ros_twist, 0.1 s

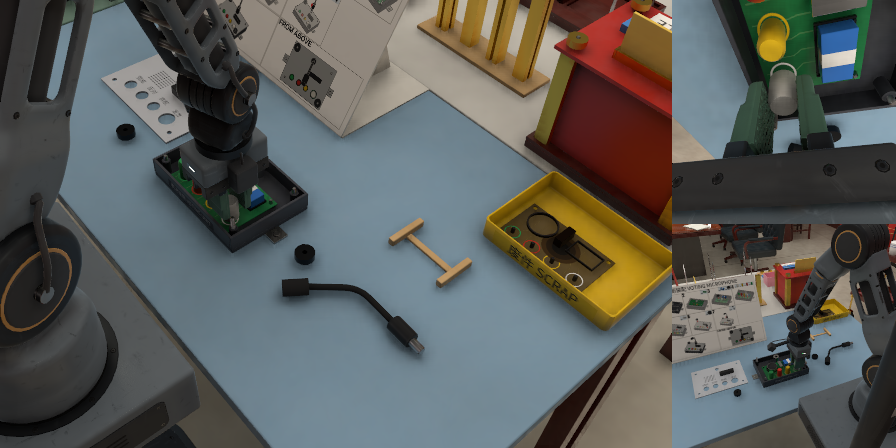R 366 109 55, 0 0 -100, 100 1 0, 22. Base. Camera 10 -482 787, 45 48 -75, 76 -65 4

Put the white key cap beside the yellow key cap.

twist: {linear: {x: 0.001, y: 0.003, z: -0.009}, angular: {x: 0.00, y: 0.00, z: 0.00}}
gripper: {position: 0.000}
cmd_vel: {linear: {x: 0.000, y: 0.000}, angular: {z: 0.00}}
